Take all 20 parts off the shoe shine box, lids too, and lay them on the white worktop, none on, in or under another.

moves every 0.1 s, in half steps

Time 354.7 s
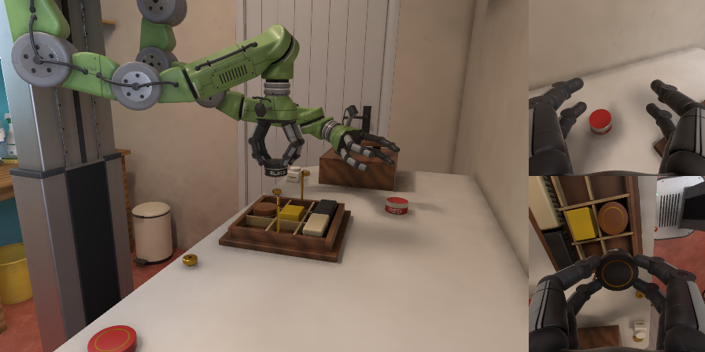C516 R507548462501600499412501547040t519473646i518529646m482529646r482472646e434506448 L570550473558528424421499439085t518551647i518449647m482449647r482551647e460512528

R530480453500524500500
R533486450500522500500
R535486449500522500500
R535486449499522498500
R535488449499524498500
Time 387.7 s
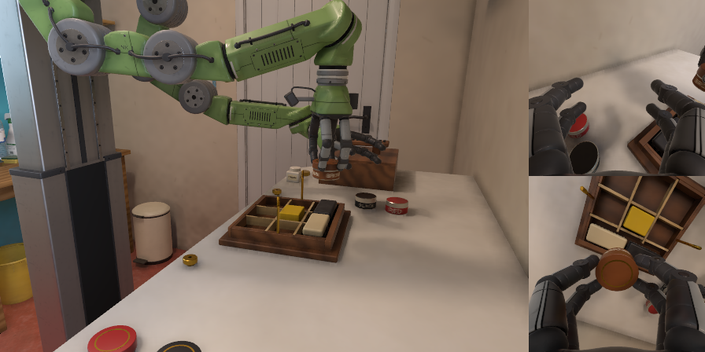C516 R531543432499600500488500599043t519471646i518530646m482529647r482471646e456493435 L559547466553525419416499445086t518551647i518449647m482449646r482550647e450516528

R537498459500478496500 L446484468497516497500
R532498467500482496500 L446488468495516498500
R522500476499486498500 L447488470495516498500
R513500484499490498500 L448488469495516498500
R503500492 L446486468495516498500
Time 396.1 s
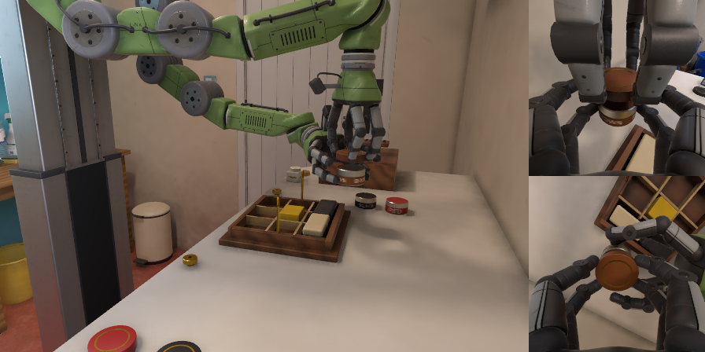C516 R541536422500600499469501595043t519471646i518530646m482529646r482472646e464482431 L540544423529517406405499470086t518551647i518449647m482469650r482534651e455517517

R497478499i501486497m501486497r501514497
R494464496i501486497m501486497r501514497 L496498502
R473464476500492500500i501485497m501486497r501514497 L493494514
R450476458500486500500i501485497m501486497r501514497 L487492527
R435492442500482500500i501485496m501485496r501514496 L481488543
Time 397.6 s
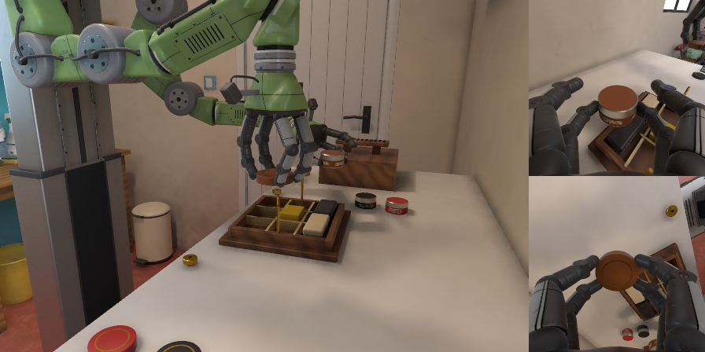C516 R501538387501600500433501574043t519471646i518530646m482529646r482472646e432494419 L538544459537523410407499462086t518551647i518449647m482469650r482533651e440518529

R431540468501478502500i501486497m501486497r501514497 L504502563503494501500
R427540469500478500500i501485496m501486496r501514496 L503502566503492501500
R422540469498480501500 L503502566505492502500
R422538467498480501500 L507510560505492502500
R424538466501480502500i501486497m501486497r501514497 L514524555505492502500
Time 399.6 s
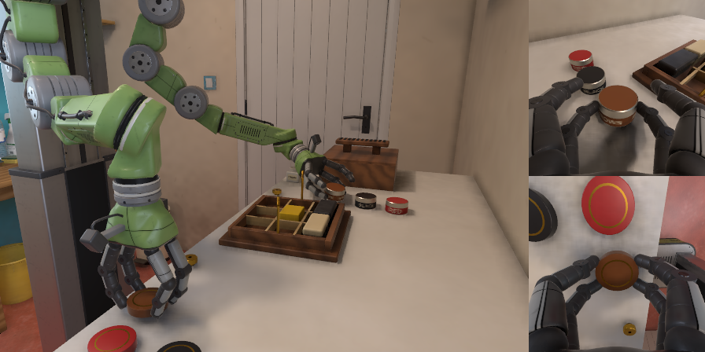C516 R456579367501600500407501538043t519471646i518530646m482529647r482472647e404514424 L547573488550537422416500446086t518551647i518449647m482469650r482533651e445521532

R498502501
R499502503
R499502503
R498504501
R498504501
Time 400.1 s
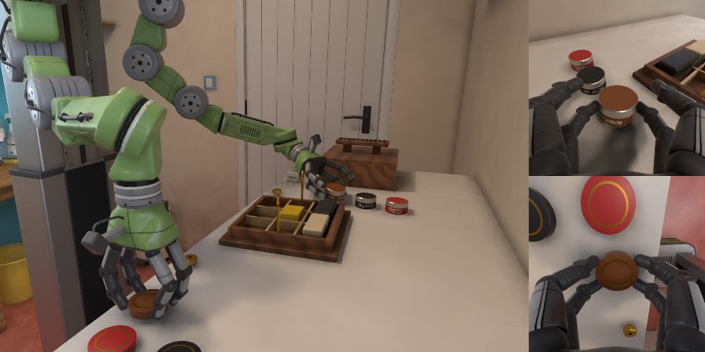C516 R456580368501600500407501538043t519471646i518530646m482529647r482472647e404514424 L547573488550537422416499446086t518551647i518449647m482469650r482533651e445521532

R498504501
R499504503
R499506503
R498506501
R498506501
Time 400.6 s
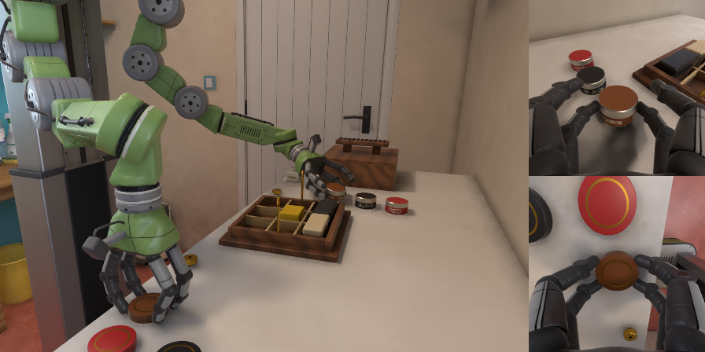C516 R456581368501600500407501538043t519471646i518530646m482529647r482472647e404515424 L547573488550537422416499446086t518551647i518449647m482469650r482533651e445521532

R498498501
hold
hold
hold
hold
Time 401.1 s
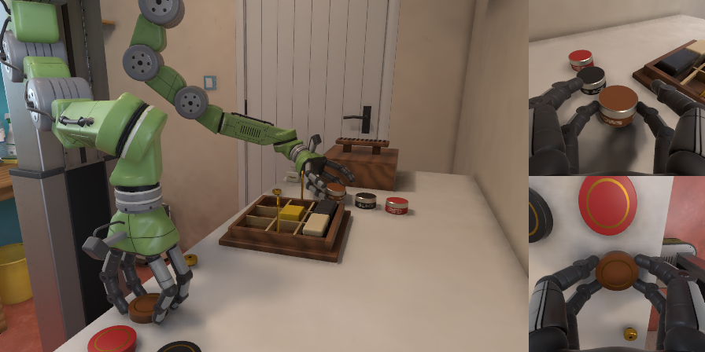C516 R457581368501600500407501538043t519471646i518530646m482529647r482472647e404515424 L547573488550537422416499446086t518551647i518449647m482469650r482533651e445521532

hold
hold
L498502501
L498504501
L498504501
L496506502
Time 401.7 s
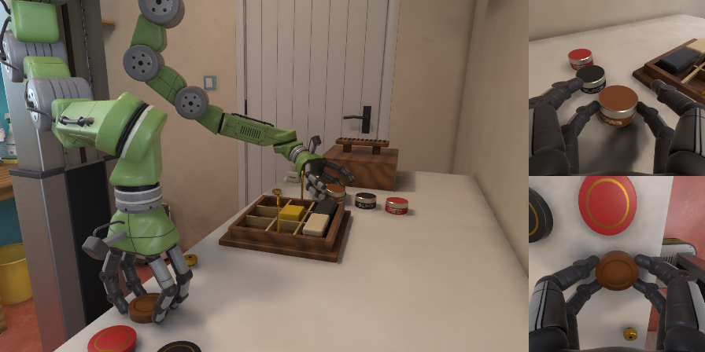C516 R457581368501600500407501538043t519471646i518530646m482529647r482472647e404515424 L547574488550537422416500446086t518551647i518449647m482469650r482533651e445521532

L498506501
L498504501
L500504500
L500504500
L500504500
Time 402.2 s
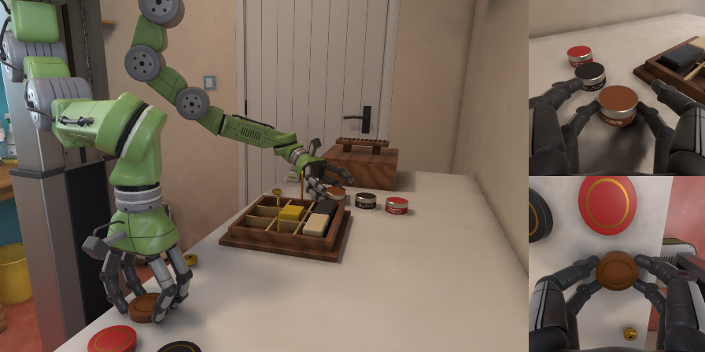C516 R456581368501600500407501538043t519471646i518530646m482529647r482472647e404515424 L547576488550537422416500446086t518551647i518449647m482469650r482533651e446522532

L497504499
L497506499
L496506500
L496506502
L497506503
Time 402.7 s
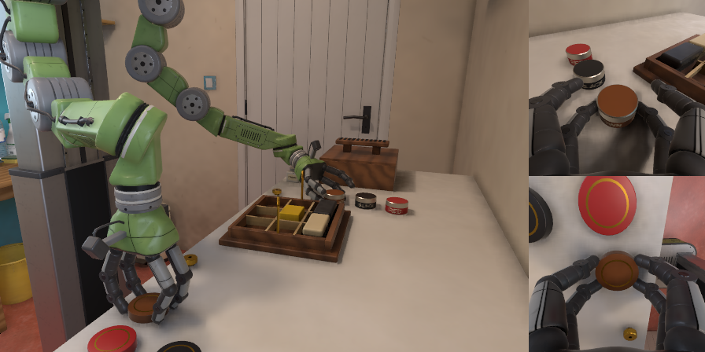C516 R456581368501600500407501538043t519471646i518530646m482529647r482472647e404515424 L547577488550537422416499446086t518551647i518449647m482469650r482533651e446522532

L498498501
hold
hold
hold
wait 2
Rt500509498r500513496 Lm500518496r500481496
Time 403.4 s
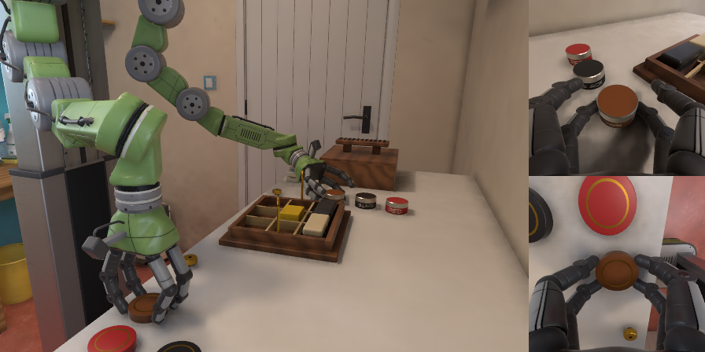C516 R456581368501600500407501538043t519471646i518530646m482529647r482472647e404515424 L547577488550537422416499446086t518551647i518449647m482469650r482533651e446522532

Rt500504499i500493499m500493499r500507498 Lm500509499r500491499
Rt499500500i500500501m500501500r500500501 Lm500500501r500500501
Rt500499500i500501500r500499500 Lt500501500i500499500m500499500r500501500
Rt500499500i500501500m500502500r500499500 Lt500502500i500498500m500499499r500501499
Rt500498500i500502500m500502500r500498500 Lt500503500i500497500m500498499r500502499
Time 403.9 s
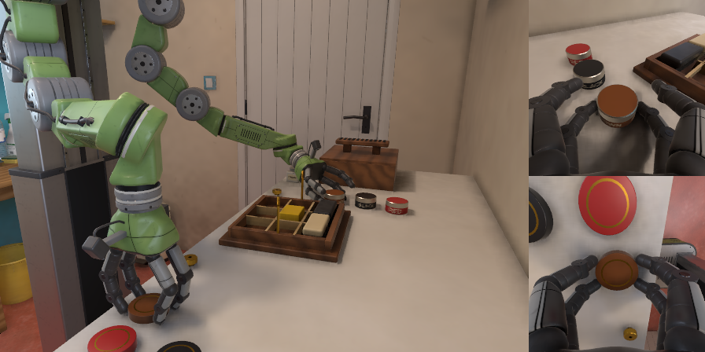C516 R456581368501600500407501538047t519469646i518532647m482531647r482469647e404515424 L547577488550537422416499446088t518552647i518448647m482467650r482535651e446522532

Rt500497500i500503500m500503500r500497500 Lt500504500i500496500m500497499r500503499
Rt500494500i500507500m500506500r500492500 Lt500508500i500491500m500492498r500508498
Ri500507500r500494500 Lt500505500m500490497r500509497
Lt500501500i500496500m500488497r500511497
Ri500502500 Lt500497500i500501500m500488498r500510498
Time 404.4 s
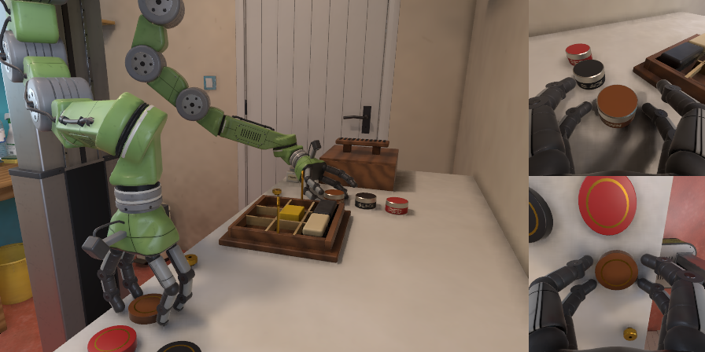C516 R456581368501600500407501538060t519463646i518539647m482537647r482463647e404515424 L547577488550537422416499446102t518558647i518440647m482455647r482546647e446522532

Ri500499500 Lt500496500i500503500m500492499
Ri500499500 Lt500495500i500504500
R498494501 L498492501t500495500i500505500m500499500r500501500
R497484499 L498480501t500496500i500505500
R497474499i500499500 L499468503i500505500
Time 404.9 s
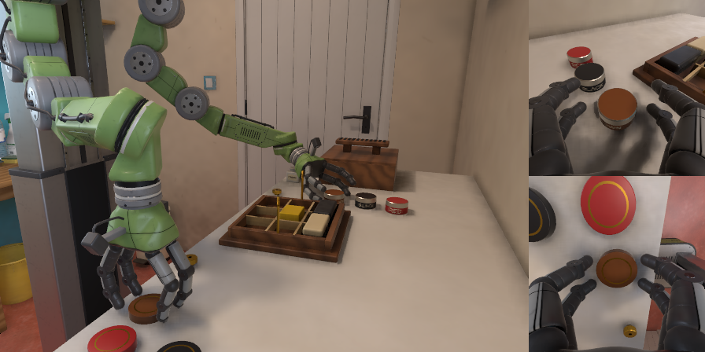C516 R457579367501600500407501538060t519462646i518538647m482537647r482463647e404514424 L547575488550537422416500446089t518551647i518446647m482449647r482551647e445522532

R497466499 L501460502i500504500
R498464501 L501456502
R500464500 L501456502
R500474500 L501468502
hold
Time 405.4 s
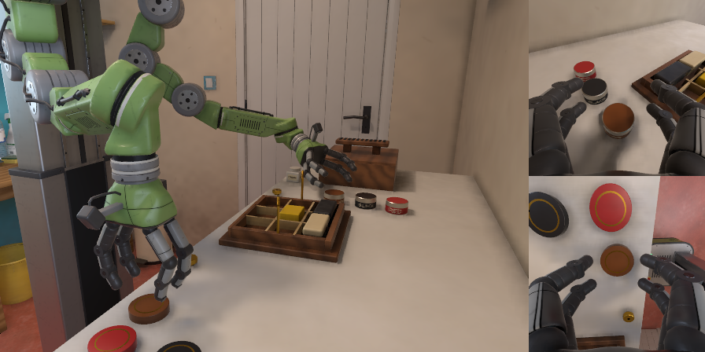C516 R456571367501600500407501538059t519462646i518538647m482537647r482463647e404511424 L547565488550537422416500446086t518551647i518449647m482449647r482551647e443519532

hold
R498498501 L498498501
Rm500499500r500501500 Lt500501500
R502486510500504500500t500506501i500494500m500494500r500506500 L494492502503498503500t500495500i500506500m500506500r500494500
R507470523500512500500t500511501i500488500m500488500r500512500 L492484506509496507500t500489500i500511500m500512500r500489500
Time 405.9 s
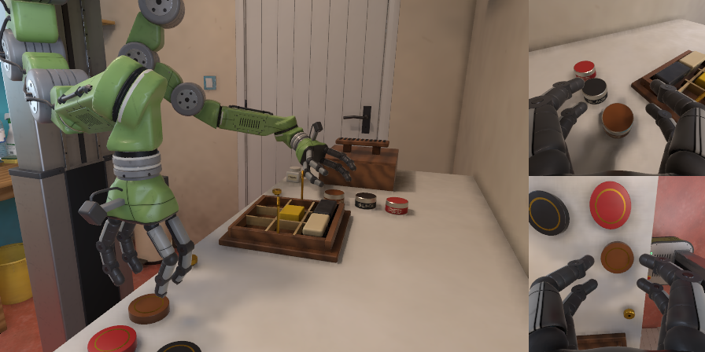C516 R457569369501600500408501540053t519466647i518535647m482534647r482466647e404511424 L547564488550539423416499445080t518548647i518452647m482452647r482548647e442518532

R517454536500522500500t500512500i500488500m500488500r500512500 L490474506517494510500t500489500i500512500m500512500r500488500
R529446549500530500500 L486468508523492514500t500493500i500512500m500512500r500488500
R534450557500534500500t500505498i500493498m500493498r500507498 L484462509525490520500t500496500i500512500m500512500r500488500
R533462560500536500500t500503500i500497500m500497500r500503500 L484462509525488520500t500493500i500512500m500512500r500488500
R534472562503538501500t500501500i500497500m500498500r500503500 L485466506525488520500t500489500i500512500m500512500r500488500e490474496
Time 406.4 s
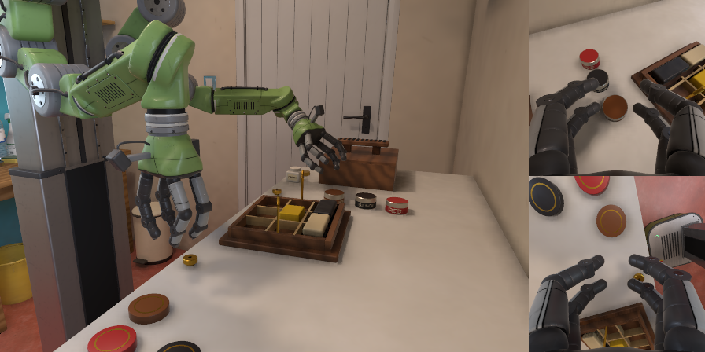C516 R465558382501600499424501565030t519477646i518523646m482522646r482478646e404508428 L544556491549562438422499438048t518535647i518471647m482471647r482529647e437511531

R533476564503538501500t500504499i500493498m500493498r500507498 L484474502524486522500t500488500i500507500m500505500r500494500e494486496
R532478567502538499500t500501500i500499500m500499500r500502500 L483480501521484524500t500488500i500506500m500505500r500494500
R531480565502538499500t500504499i500494498m500494498r500506498e501500508 L481484501519482525500t500494500i500504500m500504500r500496500e507492495
R530482563500536500500t500500501i500502501m500502501r500497501 L482486503516482524500t500495498i500508498m500508498r500492498e510496494
R532482562500536500500t500502500i500497500m500497500r500503500e507498506 L484486502516482524500t500486494i500521492m500521492r500479492e519498492
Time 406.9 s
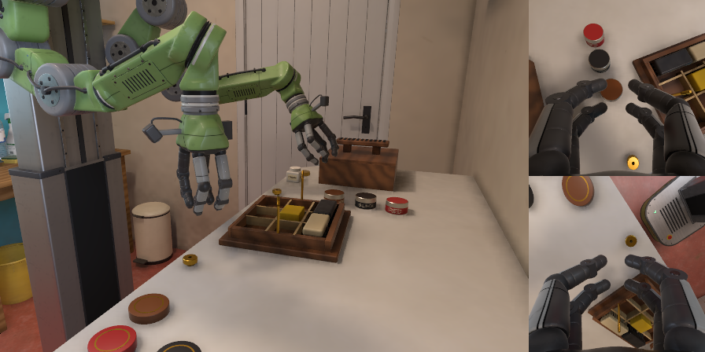C516 R474552400500600499451501587022t519480646i518519646m482518645r482482646e406508432 L539553491541581458433495426022t518520646i518482646m482481646r482518646e437508530

R534480562502536499500t500498501i500503501m500503501r500496501 L483488501517482525500t500499500i500499500m500500501r500501500
R536482561502538499500i500502501m500503501 L480490499517482525500i500493502m500494502r500506502
R536486561502538499500r500497501 L481490501517482525500r500510504
R535488559502536499500 L481488501517482525500
R534492562502536499500 L481486501517482525500
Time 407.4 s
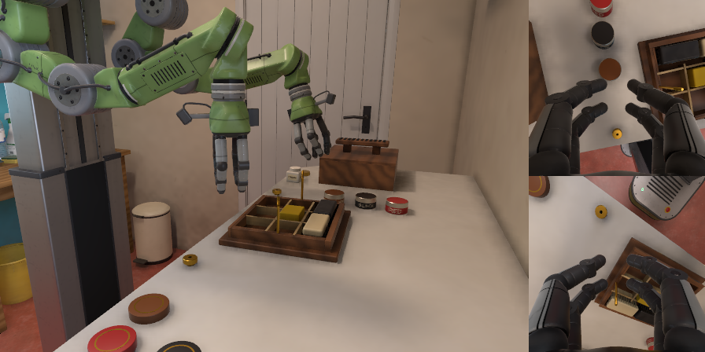C516 R483549414500600499480501598026t519479647i518520647m482521646r482479647e411508434 L535551492528593475446494416025t518520647i518479646m482480646r482520647e443503527

R533496564502538499500e526498511 L480486499517482525500r500501500
R532498562500538500500 L480486499517482525500
R532500562500536500500 L483488501516482524500
R531504559502536499500 L484492502515484522500
R528506553501538497500 L486490502515486520500
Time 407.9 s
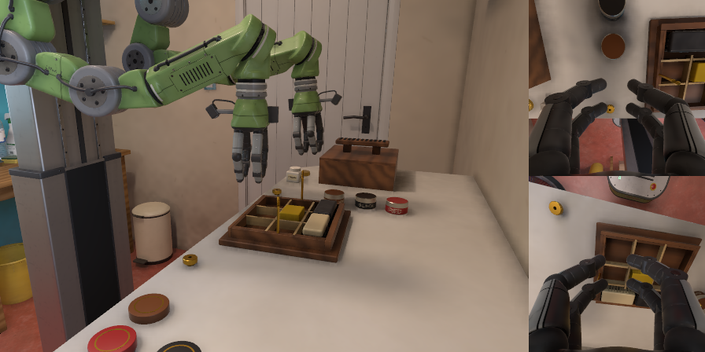C516 R493549432499600499518501598026t519479647i518521647m482521647r482479647e419509437 L530548493508600494463498407025t518521647i518479646m482479646r482521647e451496523

R522524543501532497500 L487492501511488517500
R518548534502520499500 L490494502509492511500
R511562521502510499500 L494496500505496507500
R503566507
R496558502
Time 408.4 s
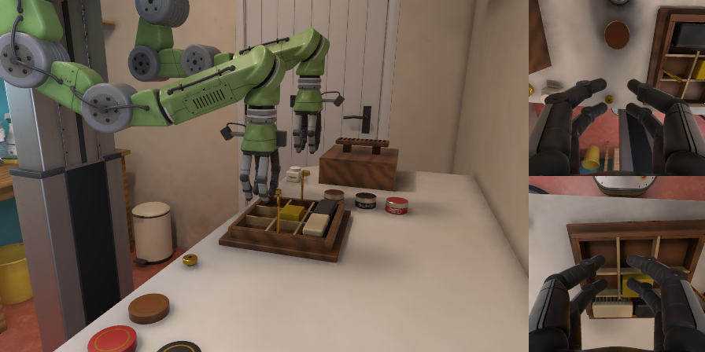C516 R497563438499600499532501595026t519479647i518521647m482521647r482479647e422517439 L529547493500600500468500405025t518521647i518479646m482479646r482521647e456493520

R494542500e487506501 Le509554496
R496524502
R496510502
hold
hold
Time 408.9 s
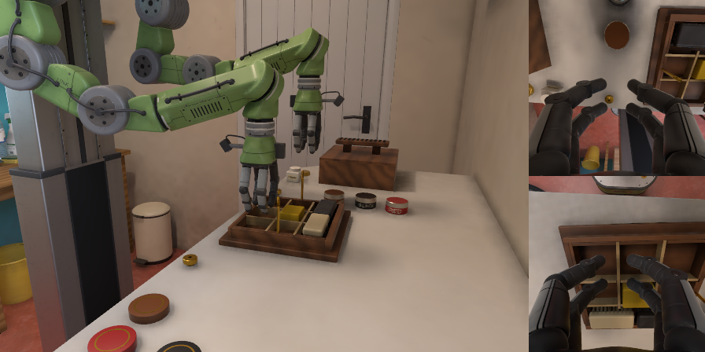C516 R497568439500600500531501595026t519479647i518521647m482521647r482479647e420518439 L529547493500600500468500405025t518521647i518479646m482479646r482521647e457500520

hold
R497502499
R497508499
R497510499
R498512501
R498512501
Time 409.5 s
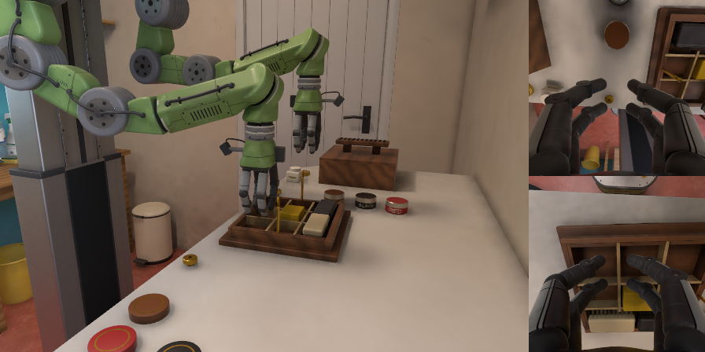C516 R497570439500600500531500595026t519479647i518521647m482521647r482479647e420519439 L529547493500600500468500405025t518521647i518479646m482479646r482521647e457500520

R496510502
R496508502
R496510502
R498512501
R498512501
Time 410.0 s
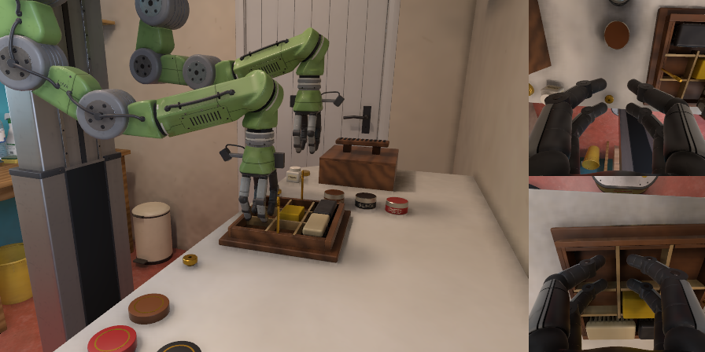C516 R497573439500600500531501595026t519479647i518521647m482521647r482479647e420520439 L529547493500600500468500405025t518521647i518479646m482479646r482521647e457500520

R498510501
R498508501
R498508501
R498506501
R498504501
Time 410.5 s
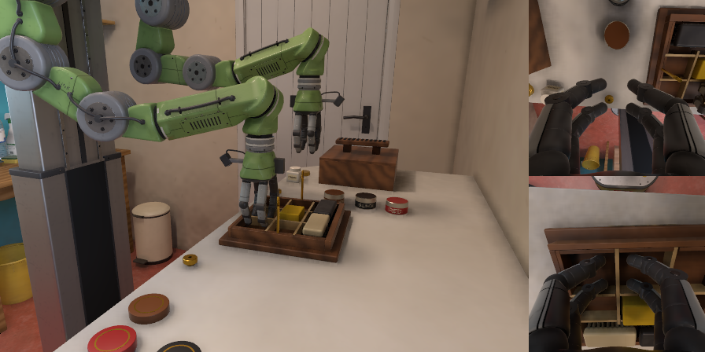C516 R497576439500600500531500595026t519479647i518521647m482521647r482479647e420521439 L529547493500600500468500405025t518521647i518479646m482479646r482521647e457500520

hold
hold
hold
Rt500505500i500495500m500495500r500505500
hold
Rt500505500i500495500m500495500r500506500
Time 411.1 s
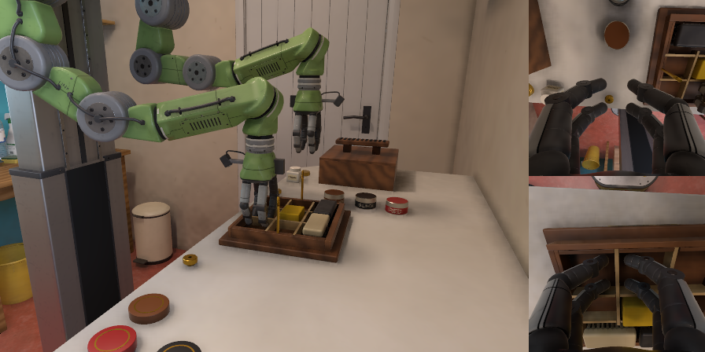C516 R497576439500600500531500595017t519483647i518517647m482517647r482483647e419521439 L529547493500600500468500405025t518521647i518479646m482479646r482521647e457500520

Rt500505500i500495500m500495500r500506500
Rt500505500i500495500m500495500r500506500
Rt500505500i500495500m500495500r500506500
Rt500505500i500495500m500495500r500506500
Rt500505500i500495500m500495500r500506500
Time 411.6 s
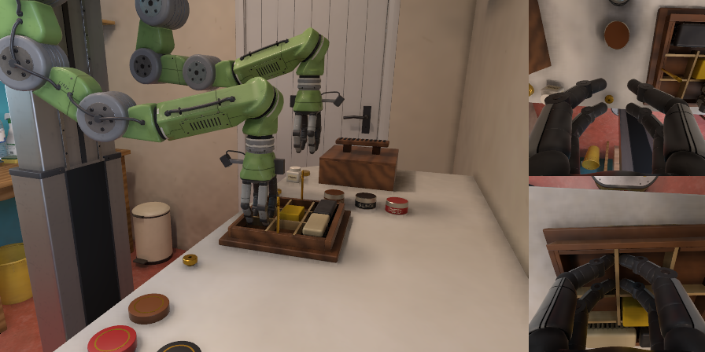C516 R497576439500600500531500595003t519491647i518510647m482510647r482491647e419521439 L529547493500600500468500405025t518521647i518479646m482479646r482521647e457500520

Rt500505500i500494500m500495500r500505500
Rt500502499i500496498m500496498r500505498
Rt500505497i500491495m500491495r500510495
Rt500509495i500486492m500486493r500514492
Rr500514493
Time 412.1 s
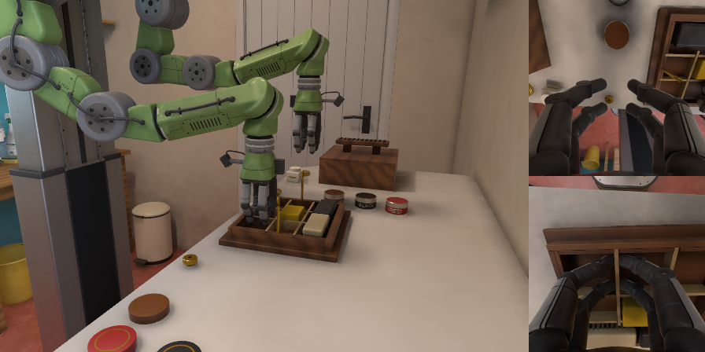C516 R497576439500600500531500595000t519492646i518508646m482509646r482493647e419522439 L529547493500600500468500405025t518521647i518479646m482479646r482521647e457500520

Ri500487494m500487494
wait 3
R498494501
R498492501
R498492501
R497492499
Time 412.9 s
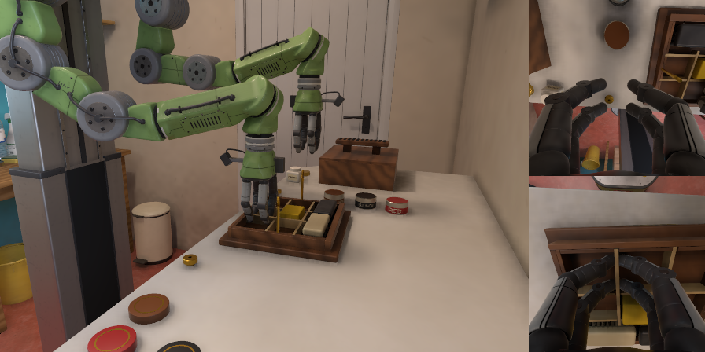C516 R497575439500600500531501595000t519492646i518508646m482509646r482493647e420521439 L529547493500600500468500405025t518521647i518479646m482479646r482521647e457500520

R497488499
R497486499
R497486499
R497488499
R498488501
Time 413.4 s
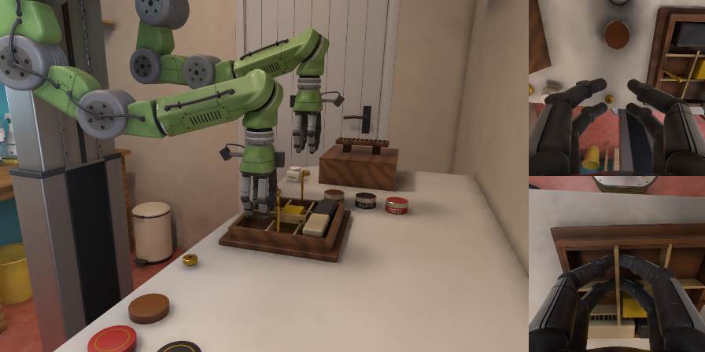C516 R497572439500600500531500595000t519492646i518508646m482509646r482493647e420520439 L529547493500600500468500405025t518521647i518479646m482479646r482521647e457500520

R496488502
R496488500
R497488499
R497488499
R498490501
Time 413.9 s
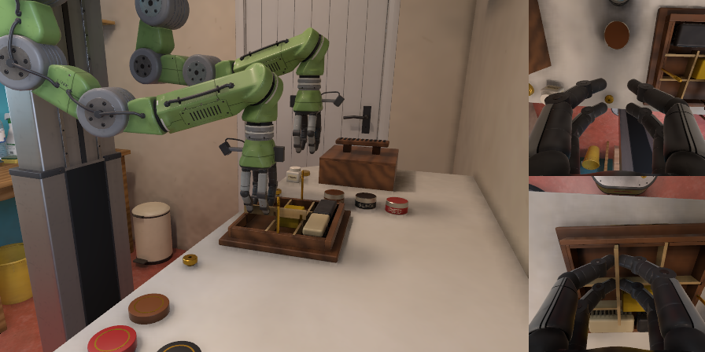C516 R497569439500600500531500595000t519492646i518508646m482509646r482493647e420519439 L529547493500600500468500405025t518521647i518479646m482479646r482521647e457500520

hold
hold
hold
R496478500
R496456500
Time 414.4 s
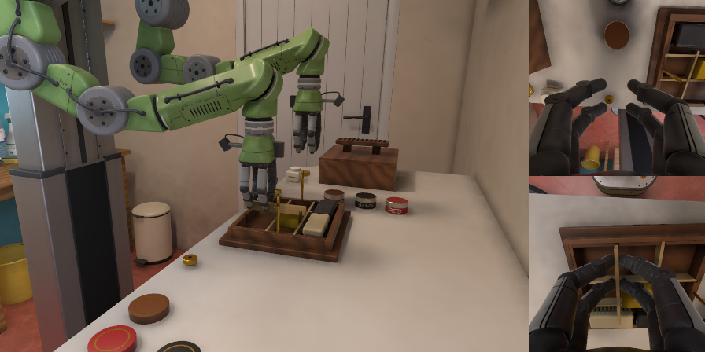C516 R496566439500600500531500595000t519492646i518508646m482509646r482493647e420518439 L529547493500600500468500405025t518521647i518479646m482479646r482521647e457500520

R499432503
R499418503
R491420484
R480434461 L495498498
R470458437e480460482 L484500483e499502498
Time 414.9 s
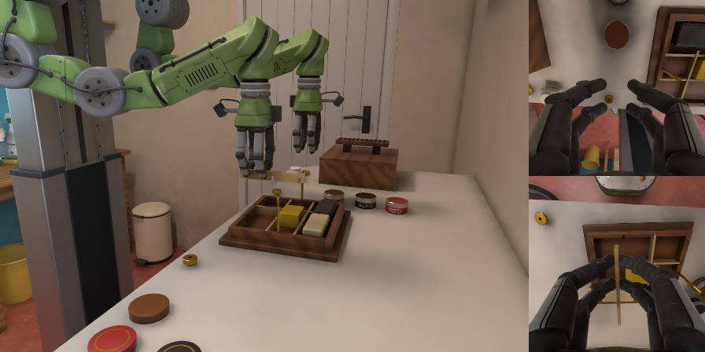C516 R494548434501600500531500595000t519492646i518508646m482509646r482493647e420510438 L528547493500600500468500405025t518521647i518479646m482479646r482521647e457500520

R464478422 L473500466
R459494415 L459500448
R460504417 L450500436e481506484
R462510418 L448498431
R464524424 L449502428e487508479
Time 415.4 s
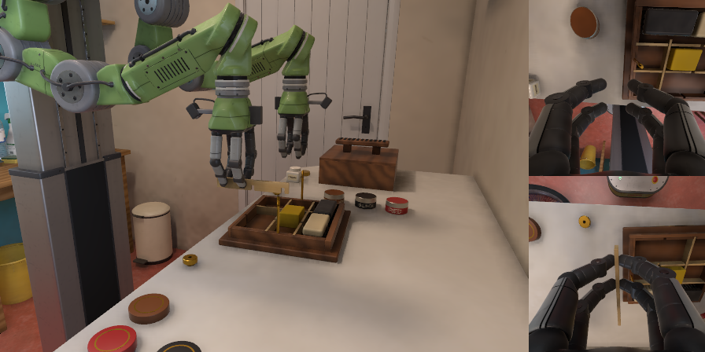C516 R484548412500600500531500595000t519492646i518508646m482509646r482493647e413507433 L517548477501600501468501405025t518521647i518479646m482479646r482521647e452500517

R474548448e485520491 L448502426
R486572476 L448502426
R495582493 L447504429
R497584499 L449518434
R496578502 L463544452
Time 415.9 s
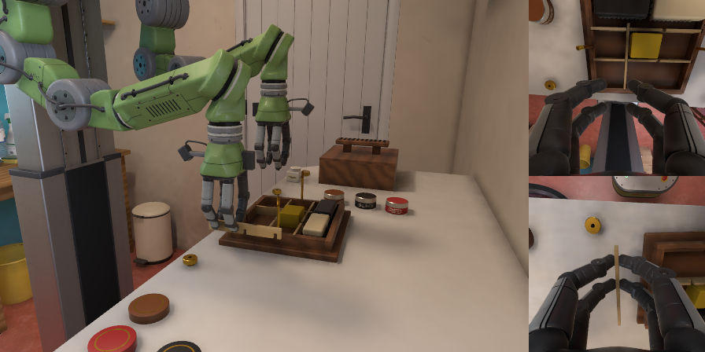C516 R482568406499600500531500595000t519492646i518508646m482509646r482493647e410515432 L504551458501600501468501405025t518521647i518479646m482479646r482521647e448501511

R497564503 L478568472
R498548505 L491572489
R500532506 L497564499
R500516504 L499552503
L498536501
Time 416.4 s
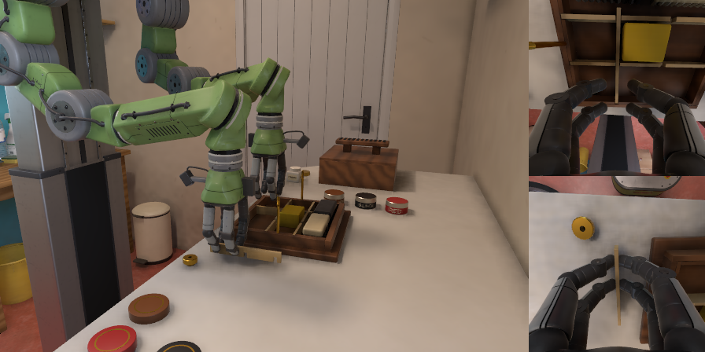C516 R482578407500600500531500595000t519492646i518508646m482509646r482493647e409520433 L502568455500600501468500405025t518521647i518479646m482479646r482521647e447508510

L496518502
hold
hold
hold
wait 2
R501500502
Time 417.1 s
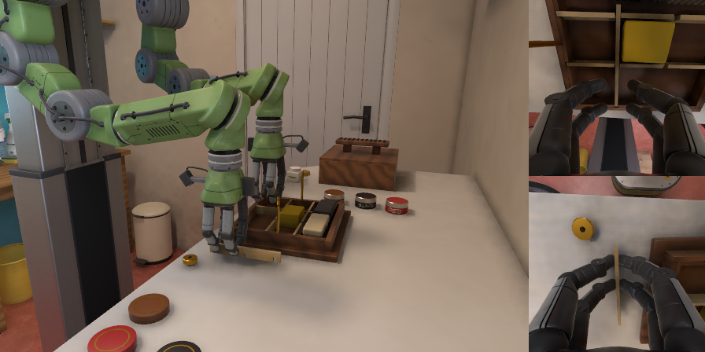C516 R482577407500600500531500595000t519492646i518508646m482509646r482493647e409520433 L502569455500600500468500405025t518521647i518479646m482479646r482521647e447509511

L499498503
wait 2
Ri500488495r500514493
hold
R498500501
R496502502
R496504502
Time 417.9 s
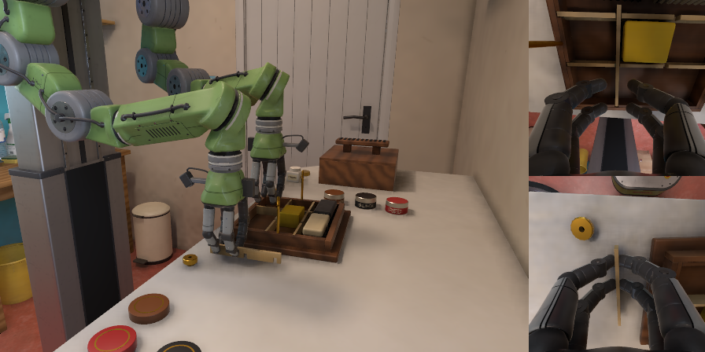C516 R482578407500600500531500595000t519492646i518508646m482509646r482493647e409520433 L502569456500600500468500405025t518521647i518479646m482479646r482521647e447509511

R497504503
R498504501
R498504501
R498504501
hold
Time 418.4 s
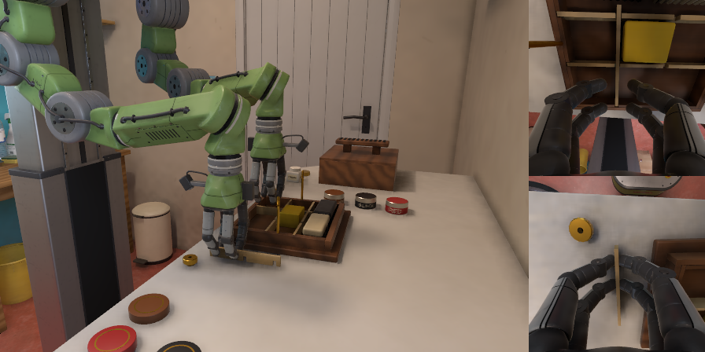C516 R482580407500600500531500595000t519492646i518508646m482509646r482493647e409521433 L502569456500600500468500405025t518521647i518479646m482479646r482521647e447509511

R497502503
R497502503
R496504502
hold
R498498501
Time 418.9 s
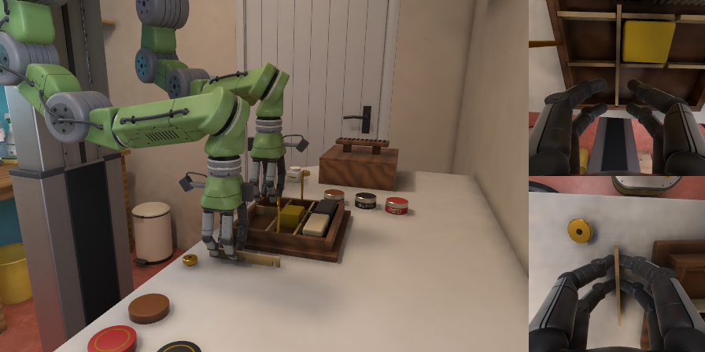C516 R481580407500600500531500595000t519492646i518509646m482509646r482493646e408521433 L502569456500600500468500405025t518521647i518479646m482479646r482521647e447509511

hold
hold
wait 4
L498502501
L498506501
L497510499
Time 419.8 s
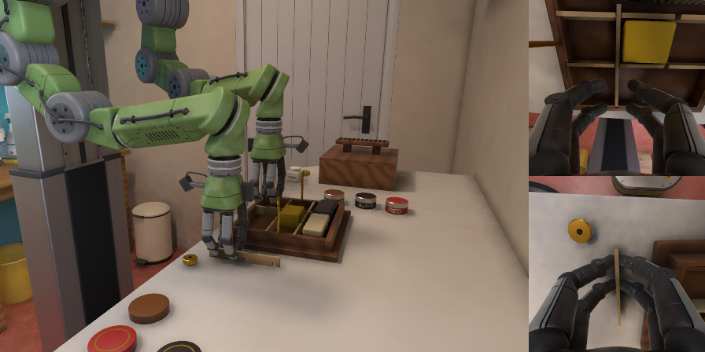C516 R481580407500600500531500595000t519492646i518509646m482509646r482493647e408521433 L502570456500600500468500405025t518521647i518479646m482479646r482521647e447509511

L499510498
L500510500
L498512501
L499512503
L499508503
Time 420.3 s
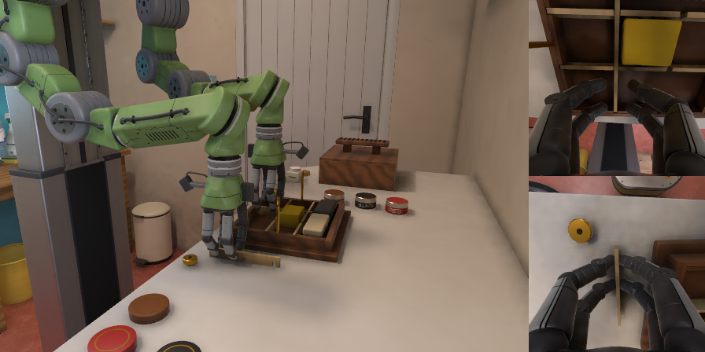C516 R481580407500600500531500595000t519492646i518509646m482509646r482493647e408521433 L502573455500600500468500405025t518521647i518479646m482479646r482521647e447510511

L499508503
R498500501 L499508503
L501508502
L500508500
L500506500
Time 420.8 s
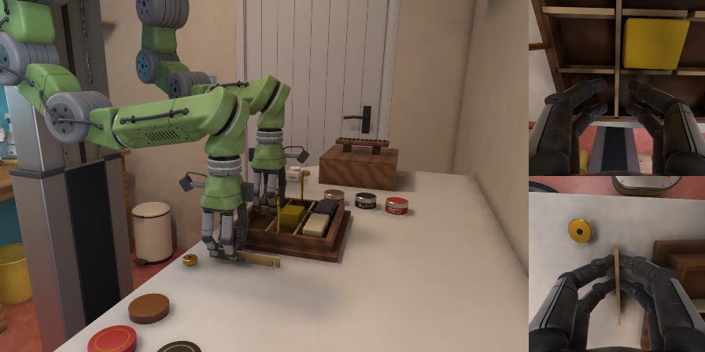C516 R481580407500600500531500595000t519492646i518509646m482509646r482493646e408521433 L503576455500600500468500405025t518521647i518479646m482479646r482521647e448511510

hold
hold
Lt500498500i500501500m500501500r500498500
Lt500495500i500504500m500504500r500495500
Lr500495500
Lt500495500i500504500m500504500r500495500
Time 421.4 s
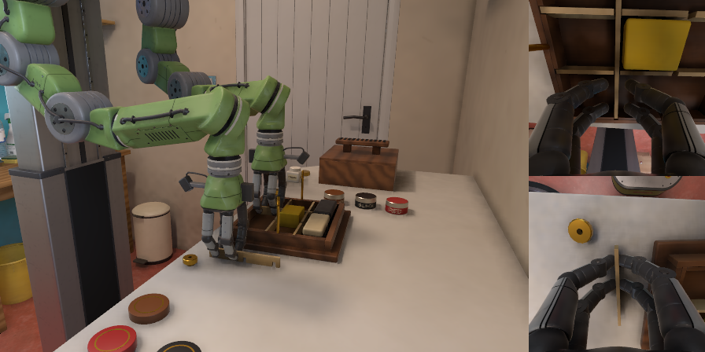C516 R481580407500600500531500595000t519492646i518509646m482509646r482493646e408521433 L503576455500600500468500405018t518516647i518482646m482482646r482517647e448511510

Lt500495500i500504500m500504500r500495500
Lt500495500i500504500m500504500r500495500
Lt500495500i500504500m500504500r500495500
Lt500495500i500504500m500504500r500495500
Lt500495500i500504500m500504500r500494500
